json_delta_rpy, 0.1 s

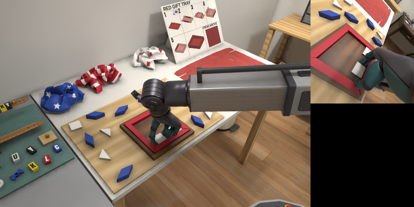R 495 483 841, -5 26 -96, 19 -95 -26, 48, tips 15 15 121, 24 78 123, 6 79 123, -8 30 74, -18 31 65. Base. Camera -9 816 1492, 66 -40 -64, -49 -87 4

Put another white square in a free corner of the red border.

{"arm": {"position": {"x": -0.8, "y": 4.2, "z": 0.3}, "grip": 0.50, "middle": {"middle_x": 0.0, "middle_y": -1.1, "middle_z": 0.3}}}
